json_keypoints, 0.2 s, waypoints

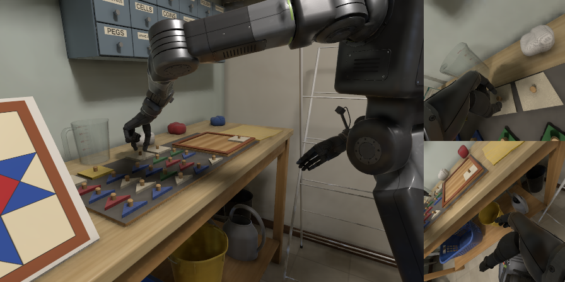R 255 -8 -9, -21 87 -45, 91 0 -42, 96, tips 15 -12 123, 21 106 124, 4 106 125, -13 107 122, -28 104 102. L 518 551 47, 0 0 -100, -65 -76 0, 10, tips 15 -29 124, 15 -65 126, 6 -44 74, -10 -40 66, -21 -39 59. Base. Camera -390 665 305, 88 -39 -26, -41 -91 -1
{"right": {"points": [279.5, -112.4, 44.8, 202.3, -7.7, 15.7, 307.4, -8.3, -33.5], "thumb": [14.9, -12.0, 123.1], "index": [21.1, 105.7, 124.2], "middle": [3.9, 106.2, 125.3], "ring": [-12.6, 106.7, 121.6], "little": [-28.2, 104.4, 102.2]}, "left": {"points": [517.9, 551.0, 167.4, 508.3, 539.1, 47.4, 528.0, 562.1, 47.4], "thumb": [14.9, -29.1, 124.3], "index": [15.2, -65.2, 125.7], "middle": [6.5, -43.7, 73.9], "ring": [-10.2, -40.1, 65.9], "little": [-21.2, -39.2, 59.3]}, "base": [0.0, 0.0, 0.000]}

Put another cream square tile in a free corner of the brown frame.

{"right": {"points": [279.6, -112.9, 44.8, 202.5, -8.2, 15.7, 307.5, -8.7, -33.5]}, "left": {"points": [518.5, 552.2, 157.8, 509.2, 540.6, 37.8, 528.4, 563.2, 37.8], "thumb": [15.0, -29.9, 124.3], "index": [15.2, -65.0, 125.7], "middle": [6.4, -43.7, 74.1], "ring": [-10.2, -40.0, 65.9], "little": [-20.9, -39.2, 59.2]}, "base": [0.4, -0.4, 0.000]}
